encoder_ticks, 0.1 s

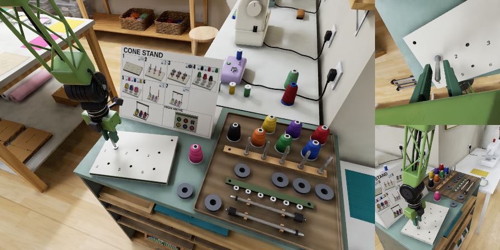R joints -13 54 112 0 14 13, 782 171 69, 0 0 -100, 0 -100 0, 26. Torso joints 855. Camera 409 -300 683, 62 28 -73, 35 -93 -6
1897,2659,3325,2049,2206,2198,26,855

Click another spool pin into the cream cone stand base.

1898,2632,3327,2049,2231,2197,31,855
